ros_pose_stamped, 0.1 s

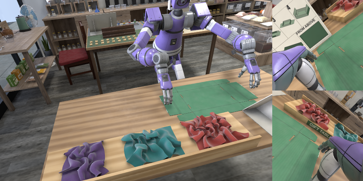R 651 -253 62, -9 0 -100, 100 0 -9, 96, tips 15 -12 123, 21 106 124, 4 106 125, -12 106 122. L 634 265 68, -7 0 -100, -100 0 7, 96, tips 15 12 123, 21 -106 124, 3 -106 126, -13 -107 122. Base. Camera 1411 -514 658, -82 9 -57, 16 98 -7
right_pose: {position: {x: 0.6506, y: -0.2526, z: 0.0622}, orientation: {x: -0.707, y: -0.706, z: 0.032, w: 0.029}}
right_gripper: {position: 0.0960}
right_thumb: {thumb_x: 0.0149, thumb_y: -0.0124, thumb_z: 0.1228}
right_index: {index_x: 0.0212, index_y: 0.1055, index_z: 0.1241}
right_middle: {middle_x: 0.0041, middle_y: 0.1059, middle_z: 0.1252}
right_ring: {ring_x: -0.0123, ring_y: 0.1063, ring_z: 0.1220}
left_pose: {position: {x: 0.6342, y: 0.2648, z: 0.0679}, orientation: {x: 0.705, y: -0.708, z: -0.024, w: 0.024}}
left_gripper: {position: 0.0960}
left_thumb: {thumb_x: 0.0155, thumb_y: 0.0119, thumb_z: 0.1231}
left_index: {index_x: 0.0211, index_y: -0.1057, index_z: 0.1242}
left_middle: {middle_x: 0.0035, middle_y: -0.1059, middle_z: 0.1257}
left_ring: {ring_x: -0.0125, ring_y: -0.1069, ring_z: 0.1215}
base: {forward: 0.0000, left: 0.0000, turn_left: 0.000}

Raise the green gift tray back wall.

right_pose: {position: {x: 0.6588, y: -0.2527, z: 0.0602}, orientation: {x: -0.707, y: -0.706, z: 0.032, w: 0.029}}
right_thumb: {thumb_x: 0.0153, thumb_y: -0.0119, thumb_z: 0.1228}
right_middle: {middle_x: 0.0039, middle_y: 0.1053, middle_z: 0.1249}
right_ring: {ring_x: -0.0123, ring_y: 0.1065, ring_z: 0.1219}
left_pose: {position: {x: 0.6420, y: 0.2649, z: 0.0653}, orientation: {x: 0.705, y: -0.708, z: -0.024, w: 0.024}}
left_gripper: {position: 0.0959}
left_thumb: {thumb_x: 0.0156, thumb_y: 0.0120, thumb_z: 0.1230}
left_middle: {middle_x: 0.0029, middle_y: -0.1065, middle_z: 0.1257}
base: {forward: 0.0002, left: 0.0000, turn_left: 0.000}
